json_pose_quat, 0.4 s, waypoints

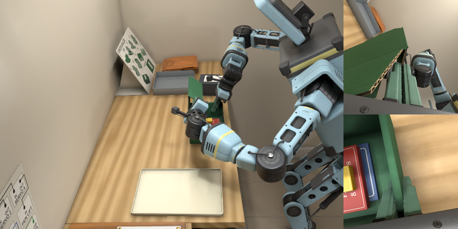R 497 -56 46, 43 8 -90, 17 -98 0, 9. L 537 176 210, 16 -99 0, -56 -10 82, 2. Base. Camera 266 1580 970, 23 -84 -50, -97 -22 -7
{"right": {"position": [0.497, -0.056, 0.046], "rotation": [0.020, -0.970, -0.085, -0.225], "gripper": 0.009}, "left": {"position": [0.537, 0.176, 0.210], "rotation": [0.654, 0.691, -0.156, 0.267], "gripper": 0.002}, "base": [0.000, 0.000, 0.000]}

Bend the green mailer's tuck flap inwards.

{"right": {"position": [0.496, -0.056, 0.041], "rotation": [0.018, -0.970, -0.087, -0.225], "gripper": 0.000}, "left": {"position": [0.542, 0.177, 0.204], "rotation": [0.624, 0.671, -0.221, 0.336], "gripper": 0.000}}
